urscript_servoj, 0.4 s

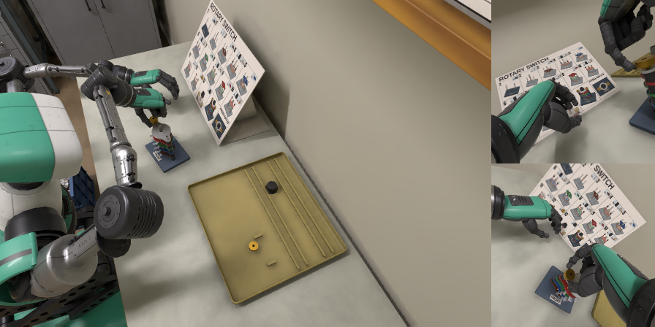R joints 152 13 -86 100 92 -85 75, 486 106 132, 0 0 -100, 97 25 0, 13, tips 4 26 124, 26 64 126, 7 45 70, -10 42 62, -22 41 56. L joints 112 98 -78 134 76 -21 34, 569 224 78, 50 -43 -75, -75 22 -63, 20, tips 15 -30 124, 21 -64 125, 4 -65 125, -12 -65 122, -27 -67 109. Torso joints 48. Base. Camera 432 -577 806, 27 51 -82, 89 -45 2
servoj([2.6506, 0.2352, -1.5051, 1.7507, 1.5977, -1.4841, 1.3102]) # right
rq_move(221) # right
set_thumb([0.004, 0.026, 0.124]) # right
set_index([0.026, 0.064, 0.126]) # right
set_middle([0.007, 0.045, 0.070]) # right
set_ring([-0.010, 0.042, 0.062]) # right
set_little([-0.022, 0.041, 0.056]) # right
servoj([1.9632, 1.7030, -1.3536, 2.3352, 1.3228, -0.3618, 0.5956]) # left
rq_move(203) # left
set_thumb([0.015, -0.030, 0.124]) # left
set_index([0.021, -0.064, 0.125]) # left
set_middle([0.004, -0.065, 0.125]) # left
set_ring([-0.012, -0.065, 0.122]) # left
set_little([-0.027, -0.067, 0.109]) # left
set_torso([0.048])
set_base([0.000, 0.000, 0.0000])

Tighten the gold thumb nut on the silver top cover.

rq_move(255) # right
set_thumb([0.007, 0.041, 0.124]) # right
set_index([0.024, 0.049, 0.123]) # right
set_little([-0.021, 0.041, 0.056]) # right
rq_move(202) # left
set_thumb([0.015, -0.029, 0.124]) # left
set_middle([0.004, -0.064, 0.125]) # left
